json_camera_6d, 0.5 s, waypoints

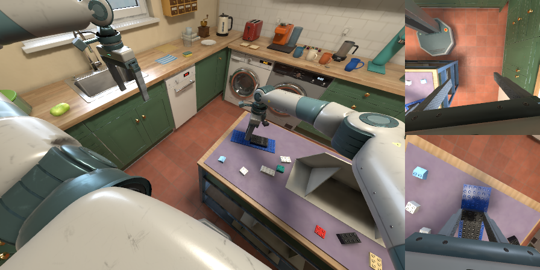R 265 -7 783, -1 65 76, 35 -71 61, 62. L -288 -179 565, 0 63 78, -86 -40 32, 128. Base. Camera 1530, 0 -63 -78
{"right": {"position": [0.265, -0.007, 0.783], "rotation": [-0.936, -0.276, 0.218, 0.351, -0.710, 0.610], "gripper": 0.062}, "left": {"position": [-0.288, -0.179, 0.565], "rotation": [-0.509, 0.667, -0.544, -0.861, -0.395, 0.322], "gripper": 0.128}, "base": [0.000, 0.000, 0.000]}

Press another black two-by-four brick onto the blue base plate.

{"right": {"position": [0.267, 0.001, 0.802], "rotation": [-0.936, -0.274, 0.221, 0.352, -0.719, 0.599], "gripper": 0.052}, "left": {"position": [-0.288, -0.179, 0.565], "rotation": [-0.509, 0.667, -0.544, -0.861, -0.395, 0.321], "gripper": 0.128}, "base": [0.000, 0.000, 0.000]}
